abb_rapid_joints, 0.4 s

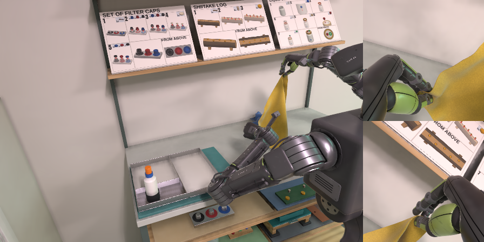R joints 93 32 -51 117 -139 95 -124, 520 -92 413, 58 9 -81, 80 11 58, 0, tips 14 38 125, 25 51 126, 7 49 125, -10 43 56, -22 41 51. L joints 37 34 -52 131 -2 -76 111, 497 56 145, 53 -62 -58, -83 -51 -21, 0, tips 16 -40 125, 25 -48 125, 7 -47 125, -10 -43 56, -22 -42 51. Torso joints 405. Base. Camera -406 671 699, 88 -23 -41, -28 -95 -9
T_ROB_R: MoveAbsJ [93.1,32.1,-51.2,116.6,-139.2,95.2,-123.7], vmax, fine, tool0;
T_ROB_R: g_MoveTo 0.0;
T_ROB_R: Set_thumb [14.1,37.6,125.4];
T_ROB_R: Set_index [24.6,51.3,125.9];
T_ROB_R: Set_middle [6.9,49.4,125.0];
T_ROB_R: Set_ring [-9.8,43.5,55.7];
T_ROB_R: Set_little [-21.8,41.4,51.1];
T_ROB_L: MoveAbsJ [36.9,33.8,-51.6,131.0,-2.1,-76.5,111.1], vmax, fine, tool0;
T_ROB_L: g_MoveTo 0.0;
T_ROB_L: Set_thumb [15.7,-40.3,125.0];
T_ROB_L: Set_index [24.6,-48.4,125.2];
T_ROB_L: Set_middle [6.5,-47.3,125.5];
T_ROB_L: Set_ring [-10.1,-43.3,55.8];
T_ROB_L: Set_little [-21.6,-41.5,51.0];
Set_torso [404.9];
Set_base [0.0,0.0,0.0];

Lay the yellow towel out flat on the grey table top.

T_ROB_R: MoveAbsJ [89.8,35.4,-52.3,114.2,-139.2,92.4,-125.3], vmax, fine, tool0;
T_ROB_R: Set_thumb [19.4,75.0,106.4];
T_ROB_R: Set_index [18.9,33.3,117.5];
T_ROB_R: Set_middle [4.7,34.3,116.3];
T_ROB_R: Set_ring [-9.9,43.7,55.5];
T_ROB_R: Set_little [-21.2,40.6,51.4];
T_ROB_L: MoveAbsJ [51.2,39.4,-50.5,127.7,15.2,-80.6,94.6], vmax, fine, tool0;
T_ROB_L: Set_thumb [19.7,-77.6,105.1];
T_ROB_L: Set_index [17.8,-31.4,116.8];
T_ROB_L: Set_middle [3.4,-29.9,114.1];
T_ROB_L: Set_ring [-10.3,-43.6,55.5];
T_ROB_L: Set_little [-21.2,-41.5,51.0];
Set_torso [403.9];
Set_base [0.1,0.2,0.0];
